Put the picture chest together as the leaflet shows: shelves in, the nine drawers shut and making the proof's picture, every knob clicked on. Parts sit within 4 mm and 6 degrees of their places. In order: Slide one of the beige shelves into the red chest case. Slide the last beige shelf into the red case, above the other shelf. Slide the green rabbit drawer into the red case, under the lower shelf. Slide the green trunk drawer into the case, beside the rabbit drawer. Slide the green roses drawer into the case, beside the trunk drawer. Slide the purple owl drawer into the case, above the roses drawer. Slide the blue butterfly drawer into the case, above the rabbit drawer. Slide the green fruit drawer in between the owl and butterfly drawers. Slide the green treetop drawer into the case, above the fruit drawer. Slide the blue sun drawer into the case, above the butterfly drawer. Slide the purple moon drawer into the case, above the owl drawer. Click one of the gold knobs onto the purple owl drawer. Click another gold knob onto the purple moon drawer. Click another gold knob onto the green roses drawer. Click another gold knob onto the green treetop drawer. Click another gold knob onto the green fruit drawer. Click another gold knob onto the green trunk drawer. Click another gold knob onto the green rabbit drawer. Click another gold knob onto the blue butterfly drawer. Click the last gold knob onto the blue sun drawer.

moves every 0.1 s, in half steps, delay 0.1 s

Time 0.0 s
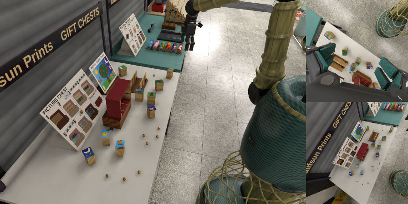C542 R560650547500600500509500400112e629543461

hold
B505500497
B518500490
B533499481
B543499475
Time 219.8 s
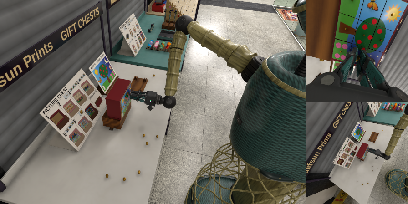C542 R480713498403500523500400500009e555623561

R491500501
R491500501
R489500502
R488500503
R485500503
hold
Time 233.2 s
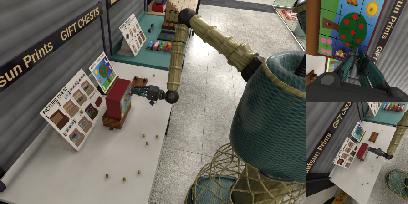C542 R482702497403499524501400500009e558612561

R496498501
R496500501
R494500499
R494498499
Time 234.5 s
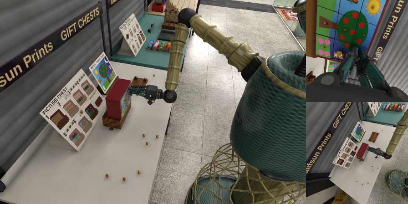C542 R479702498403500524500400500009e557612561

R487500502
hold
R497500499
hold
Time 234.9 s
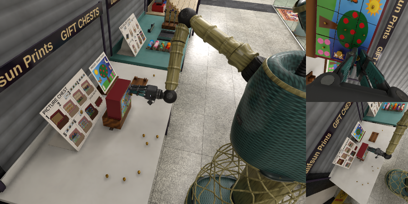C542 R479702498403499524501400500009e557612561

hold
R497500499
hold
hold
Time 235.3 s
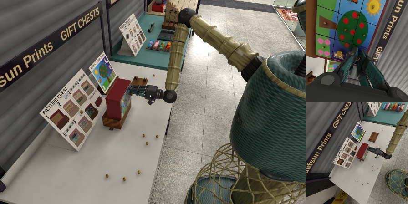C542 R479702498403499524501400500009e557612561

R499498498
hold
R503500498
R505500497
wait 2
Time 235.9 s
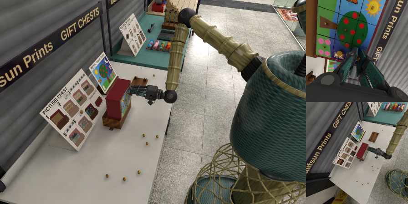C542 R480702497403499524501400500009e557612561

R502498499
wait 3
R499500498
R496500501
R494498502
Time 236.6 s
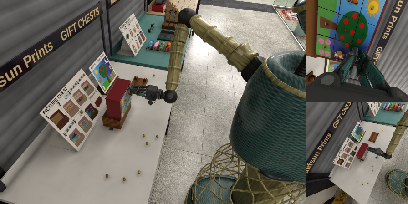C542 R480702497403499524501400500009e557612561

R496498501
R500500500
hold
hold
R501498497
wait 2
R500500500500500500517
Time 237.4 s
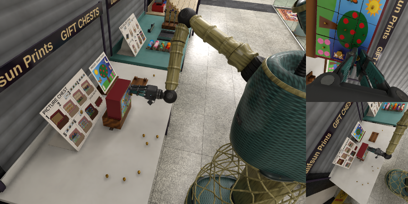C542 R479702498403499524501400500009e557612561

hold
hold
R501498497
hold
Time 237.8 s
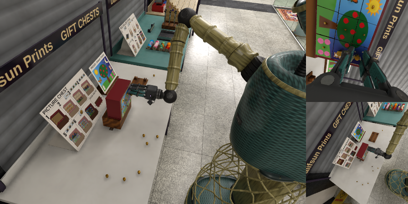C542 R479702498403500524501400500027e557612561

hold
R518500495
R536502493502498499500
R542510506505492497500
R539522522508484495500
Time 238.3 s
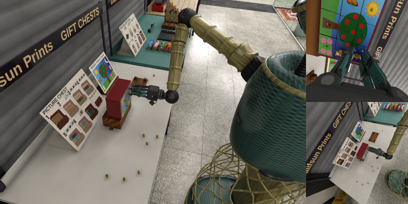C542 R483702497403500523500400500027e558612562

R538534540511480491500
R540542550512478490504
R542544556515476490500
R540540557517476489500
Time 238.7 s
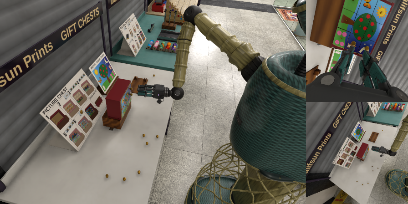C542 R492709505401505509495400492027e568609568

R537536557518476488497e538460511
R536532555518478488500
R532528556518480488500
R529524555520480487500
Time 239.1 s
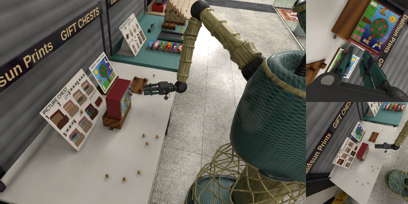C542 R500716516401512494490403479028e578602572

R527522552520480487500
R523520550520482487500
R520518549520482487505
R520518549522482486500
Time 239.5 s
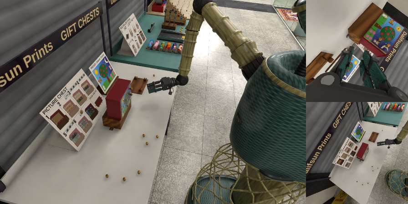C542 R507722530405524480485409461028e578592568

R519516550522484486500
R516514549521486484497
R514512551522486483500
R512512552522484483500
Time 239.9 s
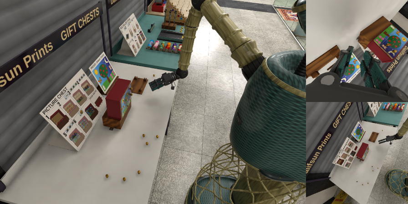C542 R511726540411536473482417447032e573584561

R512510552522486483500
R511510553521486481500
R510508551521486481500
R508506552521488481500
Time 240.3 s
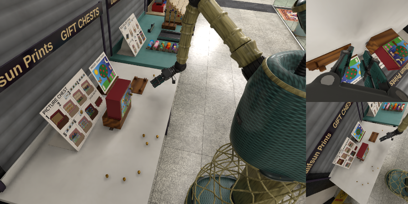C542 R514729553422554470479432430030e566579553

R507508555520490480500
R506508556522490478500
R504506557521490477500
R504506557519490478500
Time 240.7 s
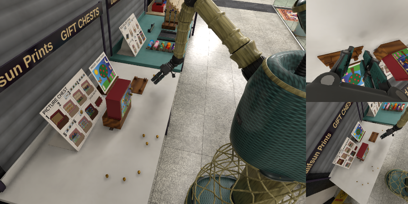C542 R516731566434570473477447418030e558576543

R502508558519490478500
R501508559520492475500
R499508560518492473500
R498508559517492475500
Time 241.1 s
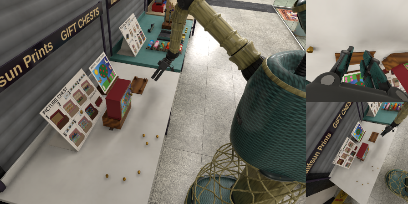C542 R517733579449584479476463410030e548578534

R499508560517494475500
R499510560517494475500
R496508555514494474500
R495508551512496475500
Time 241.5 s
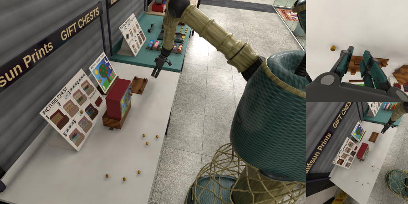C542 R517735593468594488476479405030e536587524

R498508544512498478500e465548473
R498508540511498481500
R498506533508498483500
R498506526506498484500
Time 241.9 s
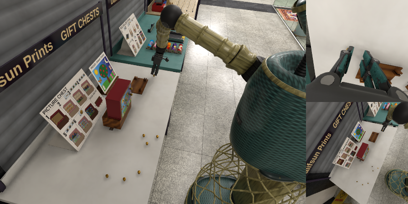C542 R516737603485599495476491403030e528598518

R500506519506498487500
R500504514504500488500
R501502509505500489500
R501504504504500492500
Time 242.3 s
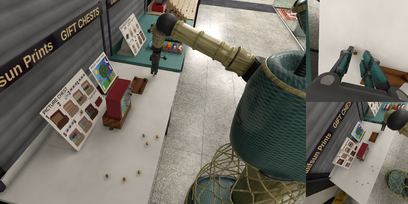C542 R515738608496600498476497403030e523607514

R501506502501500494500
R500506500
hold
hold
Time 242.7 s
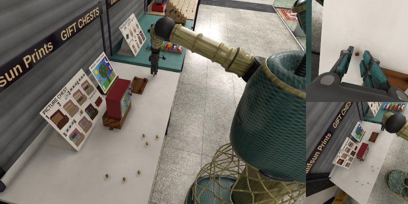C542 R515739609500600500476500403030e521611512

hold
hold
hold
R500508500
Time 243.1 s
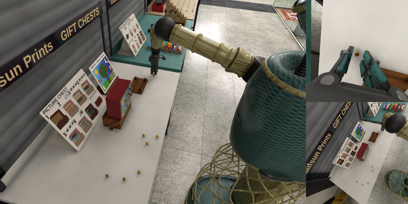C542 R515739609500600500476500403030e521611512

R500518500500500500503
R502522499500500500503
R501520497500500500494
R501516497
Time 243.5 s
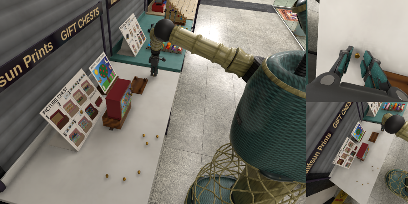C542 R515744609500600499477500403029e521613513

R502512499
R502506499
R502502499
hold
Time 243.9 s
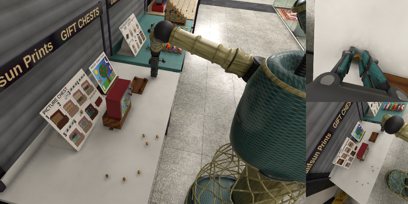C542 R515746609500600499476500403024e521615514

R500498500501500502477
hold
hold
hold
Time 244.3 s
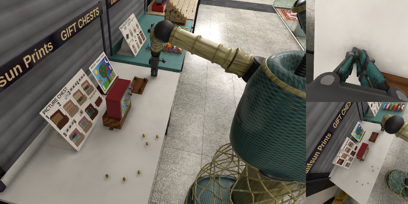C542 R515746609499600500476500403010e521615514

hold
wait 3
R501488497e502490499
R501478497
R502470492498504501500
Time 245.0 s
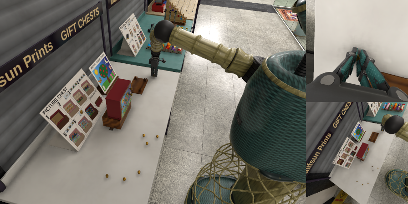C542 R515745609499600500476500403010e521614514

R503468486496508505500
R499470477492512510500
R499476465489514512500e517450508
R496478454488518515500
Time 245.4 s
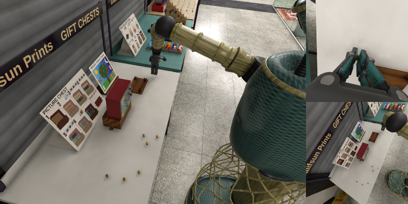C542 R515739606495600497471496404010e522608513

R495480446488520518500
R492482436486522519500
R488482431484524520500
R485484431484524520500e530444509
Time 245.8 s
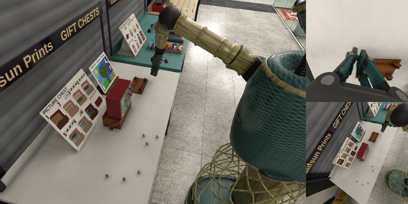C542 R514735595481598490458483411010e527595514

R483488430484522520500
R482490428484522523500
R480490429484522523500
R480492429485522522500
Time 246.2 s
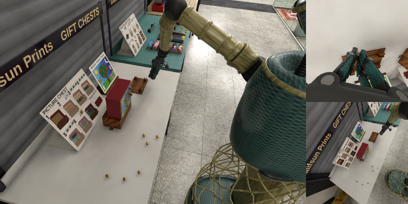C542 R511733581466593485448468420010e533584516

R480492429485522522500
R480492429484522523500
R480494429485522524500
R478496431485522524500
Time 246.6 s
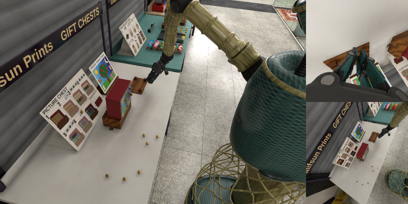C542 R506731566448584482443451435010e540576520

R477496432485522524500
R475496430485520524500
R477496429485520524500
R478496431485520524500
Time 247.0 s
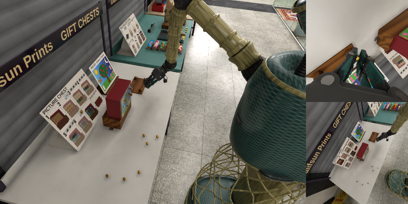C542 R500730548429569484444432453009e544575525

R478496431486520526500
R478494431486520526500e491528515
R481494431486520526500
R480494429488518525500
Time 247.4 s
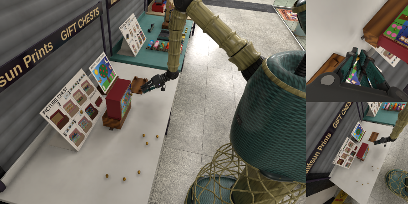C542 R495729533416553490452418470009e544579529

R481494431487518528500
R481494431487520528500e483556518
R484494432487520528500
R484492432489518527500
